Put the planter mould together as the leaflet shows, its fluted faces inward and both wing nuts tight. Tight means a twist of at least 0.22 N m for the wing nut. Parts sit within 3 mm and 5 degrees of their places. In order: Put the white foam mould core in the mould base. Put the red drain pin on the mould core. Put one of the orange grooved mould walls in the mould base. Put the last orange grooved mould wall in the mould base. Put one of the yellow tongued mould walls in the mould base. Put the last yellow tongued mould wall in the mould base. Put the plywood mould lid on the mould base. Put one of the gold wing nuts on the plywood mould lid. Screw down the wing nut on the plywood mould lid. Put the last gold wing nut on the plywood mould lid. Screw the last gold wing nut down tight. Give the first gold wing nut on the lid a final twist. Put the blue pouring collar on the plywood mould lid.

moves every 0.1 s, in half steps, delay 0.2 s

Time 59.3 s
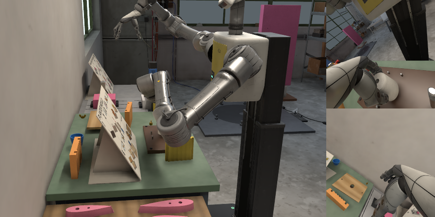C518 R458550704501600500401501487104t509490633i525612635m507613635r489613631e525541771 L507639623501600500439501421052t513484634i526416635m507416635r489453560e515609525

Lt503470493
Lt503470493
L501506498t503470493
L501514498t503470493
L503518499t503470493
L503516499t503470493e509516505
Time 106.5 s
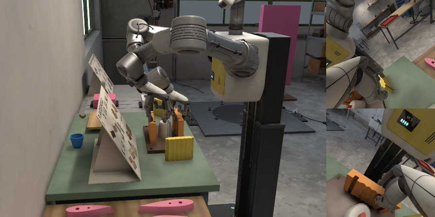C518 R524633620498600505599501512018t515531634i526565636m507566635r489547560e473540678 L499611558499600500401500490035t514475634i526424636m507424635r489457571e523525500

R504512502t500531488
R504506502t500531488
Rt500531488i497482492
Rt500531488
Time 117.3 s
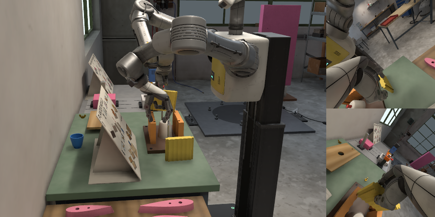C518 R502607638505600499488501599018t516532634i526566636m507566635r489546560e479517680 L499611558499600500401500490035t514475634i526424636m507424635r489457571e523526500

Rt502531487
Rt502531488
R503502504500502500500t502531488
R503504504t502531488
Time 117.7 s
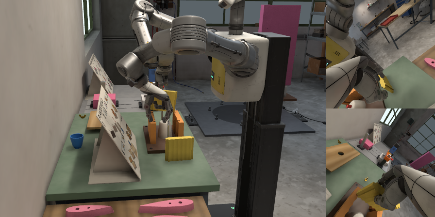C518 R502607638505600499488501599018t516532634i527566636m507566635r489546560e479517680 L499611558499600500401500490035t514475634i526424636m507424635r489457571e523525500

R503506504500502500500t502531488
R503506504t502531488
R503508504t502531488
R504510502t502531488
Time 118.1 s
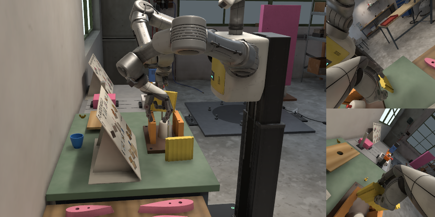C518 R502608638505600499490501599018t516532634i527566636m507566635r489546560e479518680 L499611558499600500401500490035t514475634i526424636m507424635r489457571e523525500

R508508502t503531488
R512506502t503531488
R508506502500500496500t503531488
R499510502501500489500t503531488
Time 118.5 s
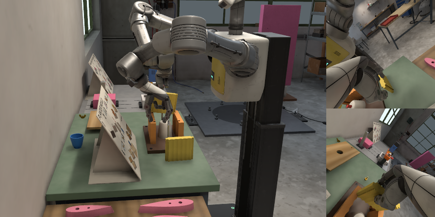C518 R503610638505600499490501599018t516532634i527566636m507566635r489546560e478519679 L499611558499600500401500490035t514475634i526424636m507424635r489457571e523525500

R490514502501500485500t503531488
R488516501501500485500t503531488
R488518501501500489500t503531488
R490520502499500493500t503531488
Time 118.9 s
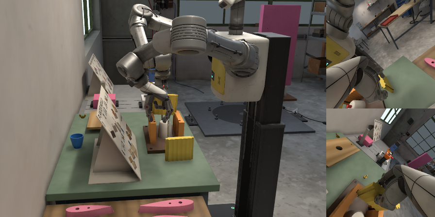C518 R502612638511599500490501599018t516532634i527566636m507566635r489546560e477522680 L499611558499600500401499490035t514475634i526424636m507424635r489457571e523525500

R495514502t503531488
Rt503531488
Rt503531488
Rt503531488
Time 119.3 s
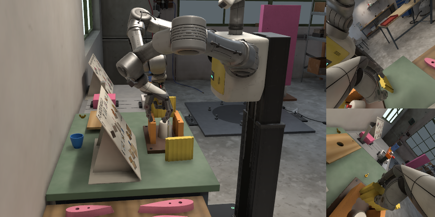C518 R500616638518598500490501599018t516532634i527566636m507566635r489546560e475527682 L499611558499600500401500490035t514475634i526424636m507424635r489457571e523525500

R502502501500500500500t503531488
R502520501t503531488
R501540503t503531488
R503554504t503531488e493536483
R504556502t503531488
R504552502t503531488
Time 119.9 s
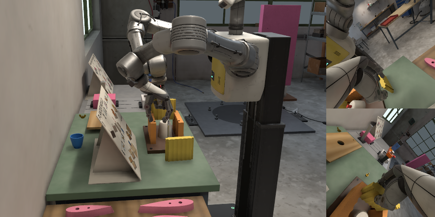C518 R500620638518598501490501599018t516532634i527566636m507566635r489546560e475530680 L499611558499600500401499490035t514475634i526424636m507424635r489457571e523526500

R501544503t503531488
R501534503t503531488
R501524503t503531488
R502516501t503531488
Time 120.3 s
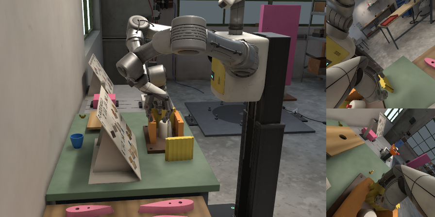C518 R500631638518598501490501599018t516532634i527566636m507566635r489546560e473537678 L499611558499600500401500490035t514475634i526424636m507424635r489457571e523525500

R502512501t503531488
Rt503531488
Rt503531488
Rt503531488
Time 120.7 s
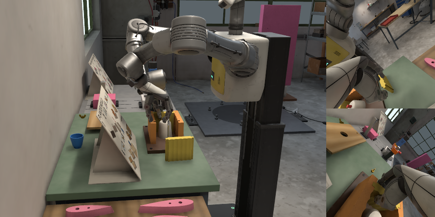C518 R500635638518598501490501599018t516532634i527566636m507566635r489546560e473540677 L499611558499600500401500490035t514475634i526424636m507424635r489457571e523525500

Rt504531488
Rt502524492i497488496m499489496
Rt501508498i499496499m500496499
Rt500499500i501500500m500501500
Ri501501500
Ri500501500m500501500
Rt500500499i499501500m500501500
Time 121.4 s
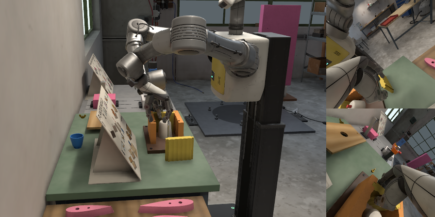C518 R500635638517598501490501599021t515530634i527567636m507567635r489546560e473540677 L499611558499600500401500490035t514475634i526424636m507424635r489457571e523526500

Rt500498500i500503500m500503500
Rt499494500i500509500m500508500r500499503
Rt499494500i499509499m500508500r500498506
Rt499497500i499506500r500497507
Rr500499506
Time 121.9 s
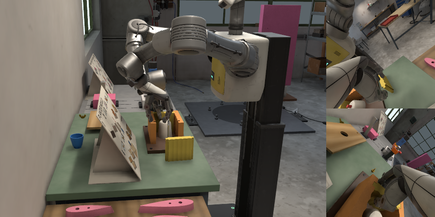C518 R500635638518598501490501599028t515527634i527571636m507572635r489546561e473540677 L499611558499600500401500490035t514475634i526424636m507424635r489457571e523525500

Rt500501500r500500505
Rm499500500
Rr500500502
hold
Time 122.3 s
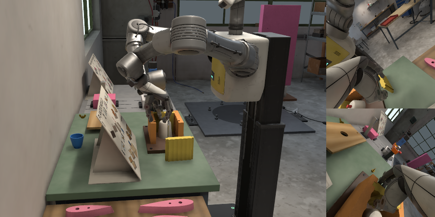C518 R500635638518598501490501599037t514524634i526577636m507577635r489544569e473540677 L499611558499600500401500490035t514475634i526424636m507424635r489457571e523525500

hold
R503470504 L508502506498484499500t500503500i500497500m500497500
R503440504 L515508510496470500500t499505500i500494500m500494500
R500410504 L518510512496462500500
R495402509502504501500 L517510511497462501500
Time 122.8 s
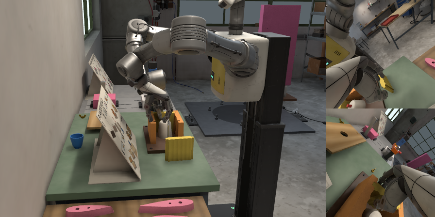C518 R500635638518598501490501599037t514525634i526577636m506577635r489544571e473539677 L499611558499600500401500489035t514475634i526424636m507424635r489457571e524526499

R469420529500516504500 L517510511498460499500
R441452555501526507500e512460579 L517510511496460498500e516502488
R424478575500532509500 L516510513496462498500e515500490
R421488580502534510500 L513510514496462498500e515502490
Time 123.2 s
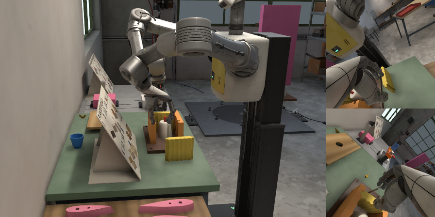C518 R498616640516599500494501600037t514525634i526577636m506577635r489544571e475526684 L503614560500600497408499460045t514480634i526418636m507418635r489457571e527527496

R422492578503536511500 L514512512499462497500e519502485
R421492576503536511500 L515512510499460497500
R420490573503536511500 L516510509499460497500
R423490572505536512500 L517510511497462496500
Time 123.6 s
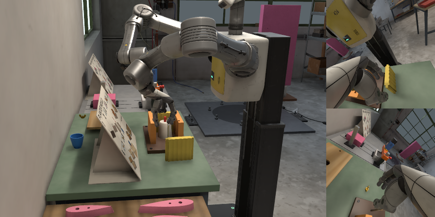C518 R481613655509600497518501598037t514525634i526577636m506577635r489544571e478523703 L506616562503600495423499437045t514480634i526418636m507418635r489457571e531526494

R432492568505532512500 L517510511497462496500
R445494557504526509500 L517510511499462497500
R468496535502516505500 L515510510499462497500e523496487
L516510509499462497500
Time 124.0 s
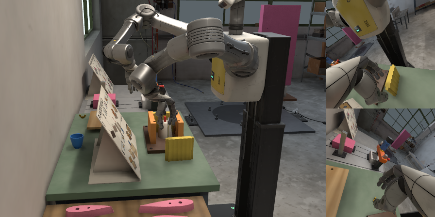C518 R465611669502600498542501591037t514525634i526577636m506577635r489544571e481523715 L509619564508600494443500418045t514480634i526418636m507418635r489457571e535527491

R502498501 L516512509499462497500
R503498499502498501500 L517512507499460497500
L516512509499462497500
L516510509499462497500
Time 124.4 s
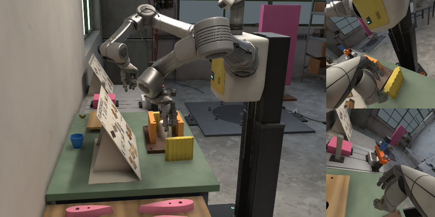C518 R460611674500600499548501588037t514525634i526577636m506577635r489544571e482523717 L512621566511599496468500405045t514480634i526418636m507418635r489457571e541526488

L515510510499466497500e514494496
L516508513502470496500e492458519
L518508514502470496500e461408556
L515508510501466498500e438382590
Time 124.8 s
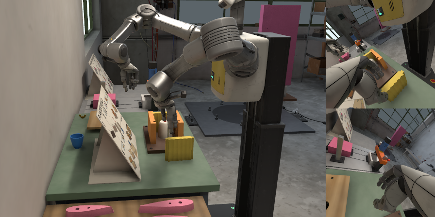C518 R460611674500600499547501588037t514525634i526577636m506577635r489544571e482523717 L515624568515599498494499400045t514480634i526418636m507418635r489457571e545526486

L510508503498468499500e443404585
L505506498496480500500
hold
hold
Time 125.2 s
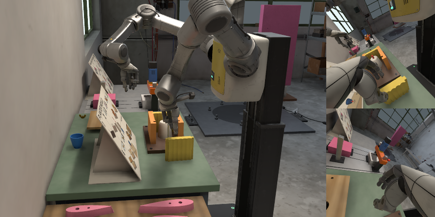C518 R460611674500600499547501588037t514525634i526577636m506577635r489544571e482523717 L517626570517599503516501401045t514480634i526418636m507418635r489457571e536507500

hold
hold
hold
L503498504
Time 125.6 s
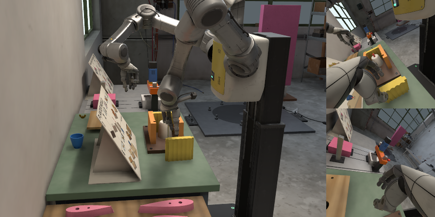C518 R460611673500600499547501588037t514525634i526577636m506577635r489544571e482523717 L518626569517599503519499402045t514480634i526418636m507418635r489457571e535504503

hold
hold
L501516503
L501536503
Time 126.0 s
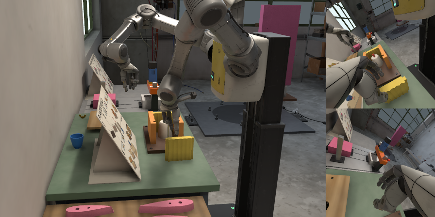C518 R460611674500600499547501588037t514525634i526577636m506577635r489544571e482523717 L518626570517599502519499402045t514480634i526418636m507418635r489457571e535504503

L501548503501500498500
L501548503
L502540501
L504528502
